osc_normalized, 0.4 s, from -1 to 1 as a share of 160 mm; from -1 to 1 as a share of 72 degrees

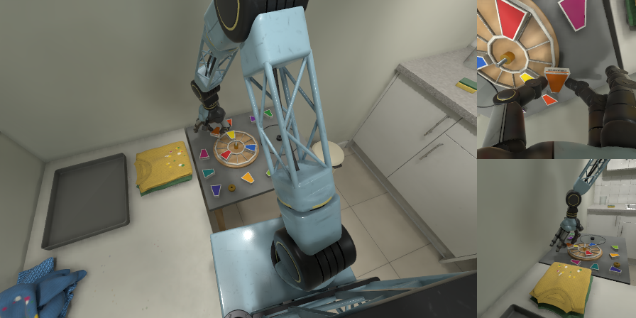R 692 135 88, 12 -7 -99, 52 85 0, 31, tips 0 -29 176, 30 98 175, 0 26 178, -30 108 171. Camera 10 187 825, 55 -13 -83, -23 -97 0

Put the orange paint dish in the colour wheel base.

[-0.065, -0.019, -0.007, -0.001, 0.000, -0.224, 0.78, 0.000, 0.000, 0.000, 0.000, 0.000, 0.000, 0.000, 0.000, 0.000, 0.000, 0.000, 0.000]
